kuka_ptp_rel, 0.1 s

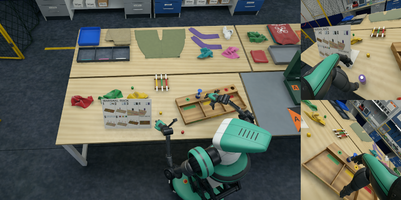R joints 50 37 -25 130 40 -114 45, 451 -167 256, 0 0 -100, 100 0 0, 96, tips 15 -12 123, 21 106 124, 4 106 125, -13 107 122, -28 104 102. L joints 14 24 8 135 26 -101 41, 452 256 182, 13 -31 -94, -93 -37 0, 61, tips 15 -9 124, 24 -85 125, 6 -85 125, -10 -40 66, -21 -39 60. Torso joints 258. Base. Camera -168 653 1725, 49 -22 -84, -41 -91 0

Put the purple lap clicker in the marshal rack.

L: PTP_REL {A1 -1.34, A2 -0.28, A3 -0.16, A4 -0.27, A5 -0.61, A6 1.55, A7 -0.28}
L: GRIP(60.7)
L: SET_index({index_x 0.0, index_y 0.9, index_z 0.0})
SET_base({forward 0.0, left 0.0, turn_left -0.05})
